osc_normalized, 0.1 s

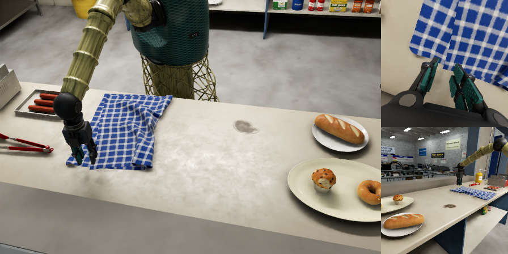R 727 -768 58, 0 0 -100, 53 85 0, 36. Camera 1692 -840 940, -67 34 -66, 51 86 -6

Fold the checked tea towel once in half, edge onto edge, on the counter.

[0.002, 0.003, 0.001, 0.000, 0.000, 0.000, 0.36]
